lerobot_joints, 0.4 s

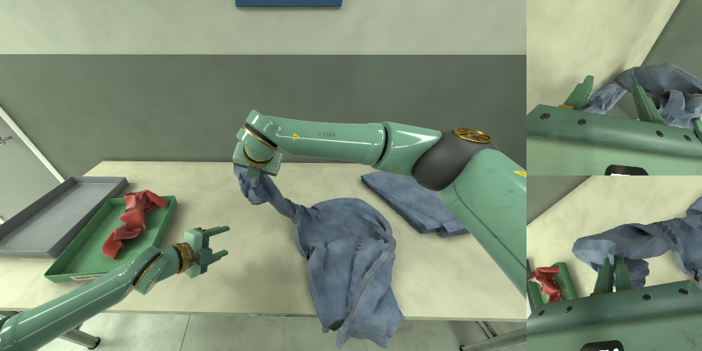R joints 102 11 -91 91 -146 94 67, 571 23 1086, 57 10 -82, -15 -96 -22, 6. L joints 26 51 -51 121 -164 36 124, 462 122 901, 63 -60 -49, 56 -8 82, 66. Torso joints 342. Base. Head 0 37. Camera 152 0 1392, 80 0 -60, 0 -100 0
{"right_j1.pos": 102.3, "right_j2.pos": 11.4, "right_j3.pos": -90.6, "right_j4.pos": 91.0, "right_j5.pos": -146.2, "right_j6.pos": 94.3, "right_j7.pos": 67.1, "right_grip.pos": 6, "left_j1.pos": 25.6, "left_j2.pos": 51.2, "left_j3.pos": -51.0, "left_j4.pos": 121.4, "left_j5.pos": -164.0, "left_j6.pos": 36.2, "left_j7.pos": 123.6, "left_grip.pos": 60, "t1.pos": 341.9, "forward.pos": 0.0, "left.pos": 0.0, "turn_left.pos": 0.0, "pan.pos": 0.1, "tilt.pos": 37.2}

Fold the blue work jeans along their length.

{"right_j1.pos": 102.4, "right_j2.pos": 11.4, "right_j3.pos": -90.6, "right_j4.pos": 91.1, "right_j5.pos": -146.3, "right_j6.pos": 94.4, "right_j7.pos": 67.2, "right_grip.pos": 7, "left_j1.pos": 16.4, "left_j2.pos": 48.0, "left_j3.pos": -41.9, "left_j4.pos": 120.3, "left_j5.pos": -159.4, "left_j6.pos": 24.8, "left_j7.pos": 117.8, "left_grip.pos": 60, "t1.pos": 341.6, "forward.pos": 0.0, "left.pos": 0.0, "turn_left.pos": 0.0, "pan.pos": 0.0, "tilt.pos": 37.3}
